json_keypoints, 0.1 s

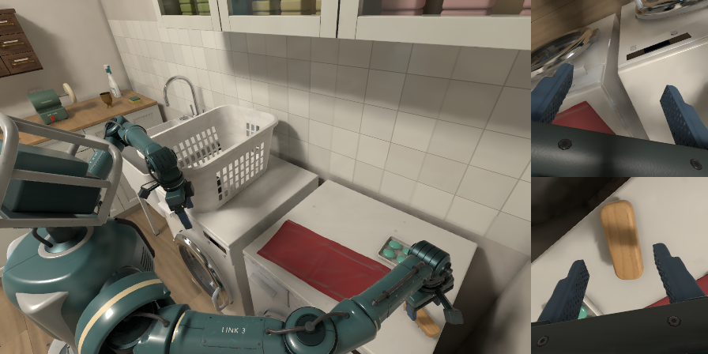R 565 -592 931, 18 -15 -97, -89 40 -22, 64. L 311 47 1045, 8 -6 -100, 58 81 0, 86. Camera 70 -585 1614, 55 59 -58, 69 -72 -7
{"right": {"points": [543.4, -575.0, 1047.3, 602.1, -609.2, 939.9, 527.7, -575.7, 921.2]}, "left": {"points": [301.7, 53.5, 1164.2, 342.0, 89.9, 1044.9, 280.7, 3.8, 1044.7]}}

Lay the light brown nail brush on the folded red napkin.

{"right": {"points": [545.3, -578.5, 1014.3, 603.7, -613.3, 906.9, 529.6, -579.1, 888.2]}, "left": {"points": [301.7, 53.8, 1163.9, 342.1, 90.2, 1044.6, 280.7, 4.1, 1044.4]}}
